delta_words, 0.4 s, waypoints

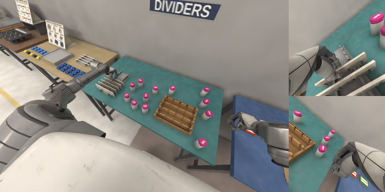R 514 563 198, 0 100 0, 41 0 91, 16, tips 16 35 134, 26 67 135, 7 67 135, -11 44 71. L -297 666 709, 1 100 -1, -50 0 -87, 17, tips 16 -34 135, 26 -67 135, 7 -67 136, -11 -43 71. Base. Camera 734, 0 81 59, 100 0 0

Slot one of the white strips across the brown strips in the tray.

R near 1 tipaway 0 open 1t500500500i500500500m500500500r499500500 L down 6 away 1 tipaway 0 close 1t500499500r500500499 B500500500
